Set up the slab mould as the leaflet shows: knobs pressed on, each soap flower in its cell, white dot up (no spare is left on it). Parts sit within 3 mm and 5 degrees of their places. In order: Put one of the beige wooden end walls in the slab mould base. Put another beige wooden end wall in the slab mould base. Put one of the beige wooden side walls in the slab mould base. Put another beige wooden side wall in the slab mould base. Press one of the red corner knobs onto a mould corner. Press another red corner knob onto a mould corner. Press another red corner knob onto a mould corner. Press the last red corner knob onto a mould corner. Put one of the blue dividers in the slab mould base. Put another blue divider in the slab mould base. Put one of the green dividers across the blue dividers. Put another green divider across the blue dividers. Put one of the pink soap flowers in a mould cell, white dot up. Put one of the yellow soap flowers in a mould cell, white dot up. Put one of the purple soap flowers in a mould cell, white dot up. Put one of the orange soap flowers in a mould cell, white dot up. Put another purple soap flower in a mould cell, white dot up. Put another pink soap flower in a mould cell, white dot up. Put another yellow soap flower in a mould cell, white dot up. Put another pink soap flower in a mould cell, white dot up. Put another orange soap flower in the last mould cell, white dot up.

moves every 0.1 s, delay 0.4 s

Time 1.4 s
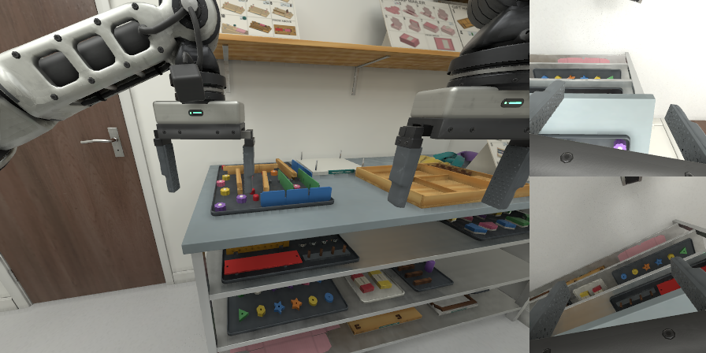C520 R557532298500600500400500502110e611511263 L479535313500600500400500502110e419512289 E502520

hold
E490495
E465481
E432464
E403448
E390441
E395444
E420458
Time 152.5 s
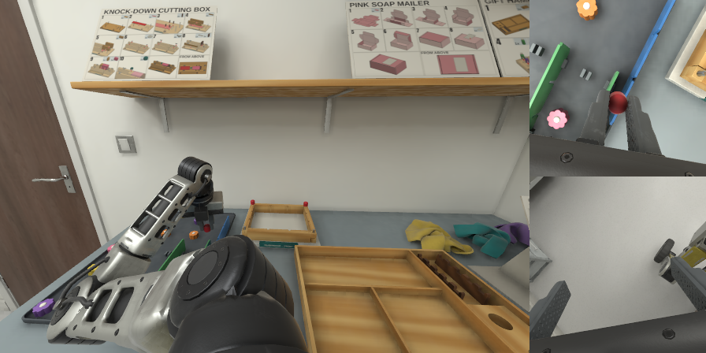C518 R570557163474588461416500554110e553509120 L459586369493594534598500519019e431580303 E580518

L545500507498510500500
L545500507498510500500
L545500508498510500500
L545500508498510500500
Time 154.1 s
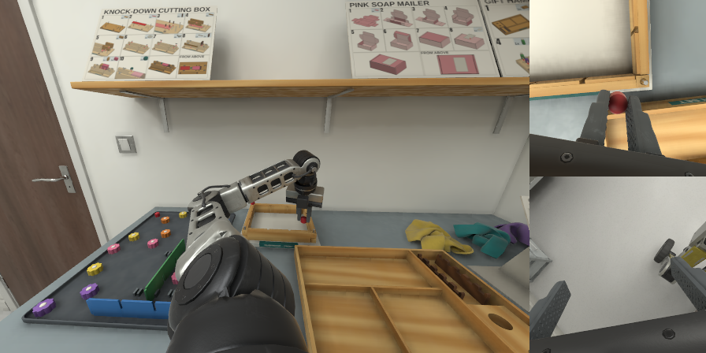C518 R570557163475588461416500554110e553508120 L537590383508597522593500463019e467559348 E580518

hold
hold
hold
L500502500
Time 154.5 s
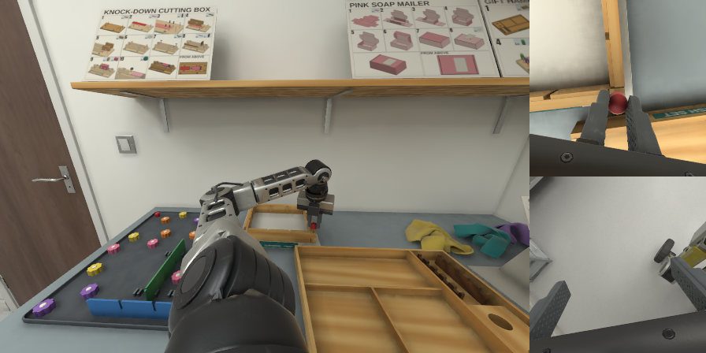C518 R570557163474588461416500554110e553509120 L544596384509597522593500463019e471558350 E580518

L500503501
L499504501
L499504500
L500504500
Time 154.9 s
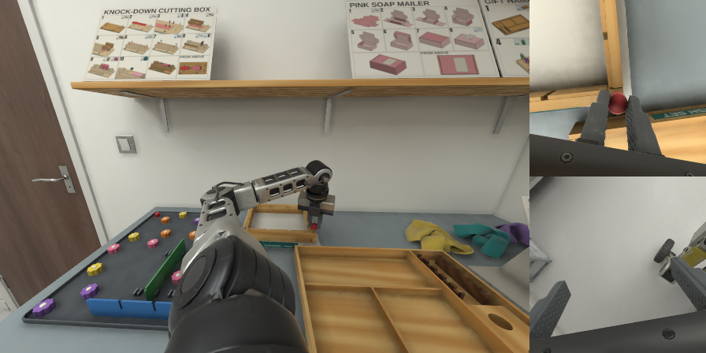C518 R570557163474588461416500554110e553509120 L544596384509597522593500463019e471558350 E580518

L500503500
L499503500
L499503500
L500504501
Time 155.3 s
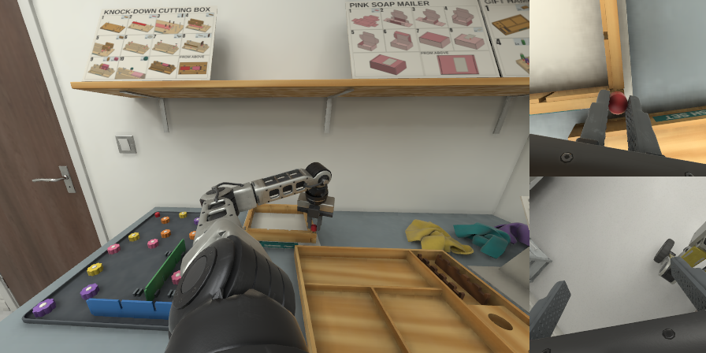C518 R570557163474588461416500554110e553509120 L544598384509597522593500463019e471558350 E580518

hold
L499502500
L499502500
L499503500
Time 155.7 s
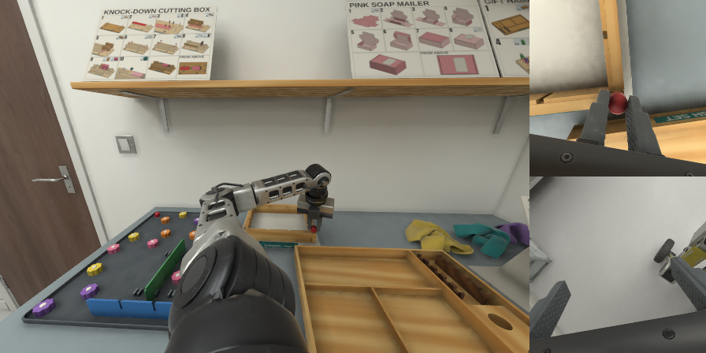C518 R570557163474588461416500554110e553509120 L544599384509597522593500463019e471558350 E580518

L499503500
L499503500
L499504500
L499505500
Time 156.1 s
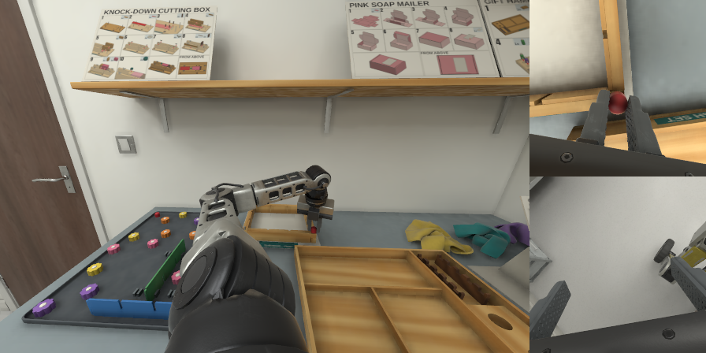C518 R570557163474588461416500554110e553509120 L544600384510597523593500463019e471558350 E580518

L499506501
L499507501e500505500
Le500507499
L499508501
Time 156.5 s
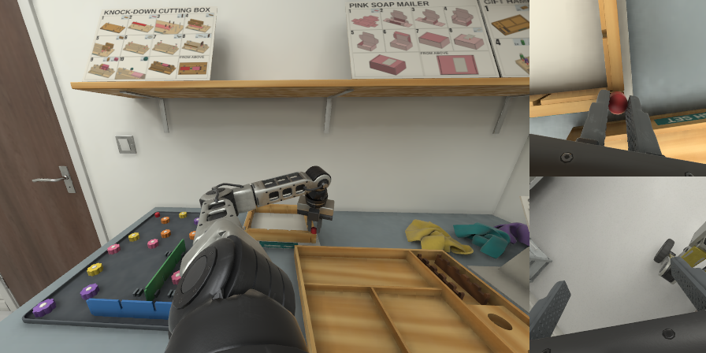C518 R570557163474588461416500554110e553509120 L544600384510597523593500463019e471559350 E580518

hold
hold
hold
L499506501
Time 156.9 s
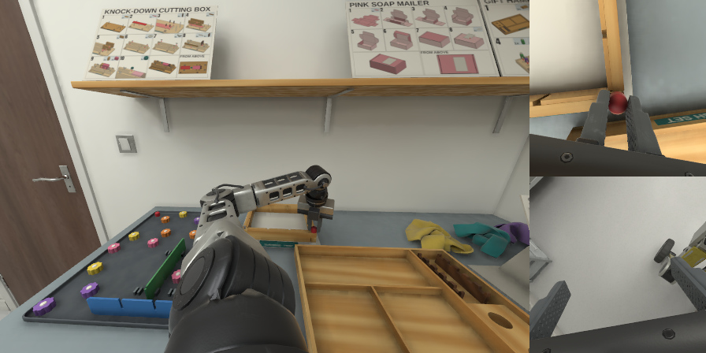C518 R570557163475588461416500554110e553508120 L544600385510597523593500463019e471560350 E580518

L499504501
L499503501
L499501501
hold
L499500501
hold
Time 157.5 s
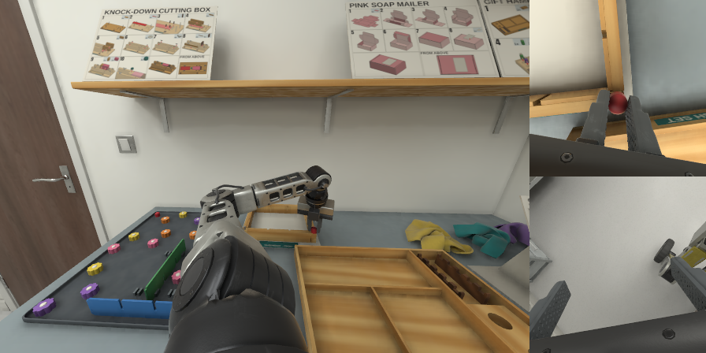C518 R570557163474588461416499554110e553508120 L544600384509597523593500462019e471560350 E580518

L499499500
hold
hold
hold
L499499501500500500515
L499499501500500500511
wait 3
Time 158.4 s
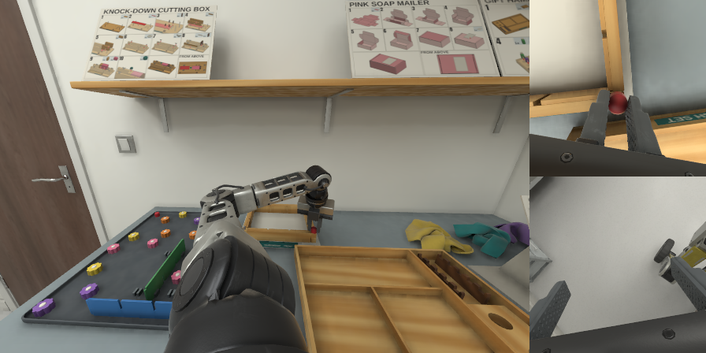C518 R570557163474588461416500554110e553508120 L544600384509597523593500462022e471560349 E580518

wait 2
L499489499
L496478499500499500500
L489471500500497500500
L481470502501495500500
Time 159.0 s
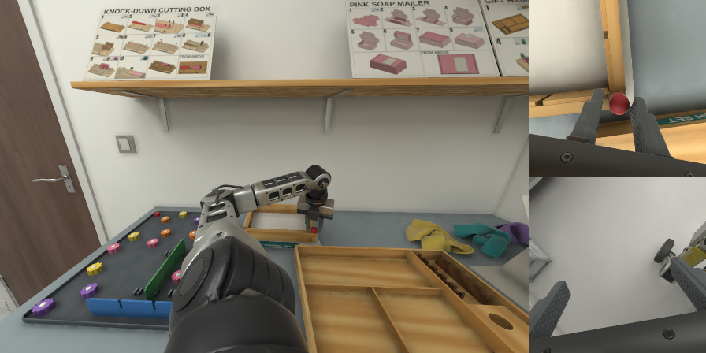C518 R570557163474588461416500554110e553508120 L543600385509597523593500462030e471560350 E580518

L470480505502491500500
L460493508502488499500
L456500510502486499500
L455501511503485500500
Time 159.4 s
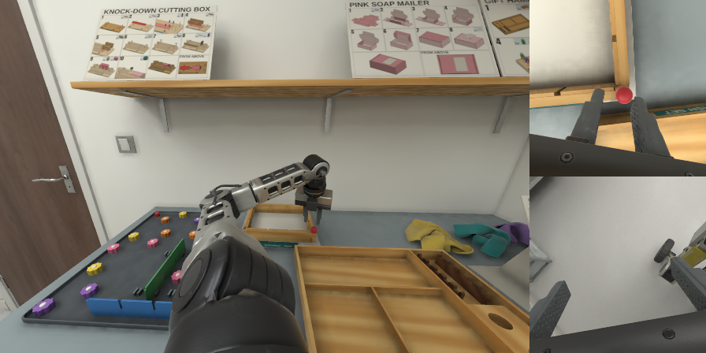C518 R570557163474588461416500554110e553508120 L539588385509597524594500466030e471561349 E580518

L455501510503485501500e480513486
L455501510503486501500
L455500510503486500500
L455500510503485500500
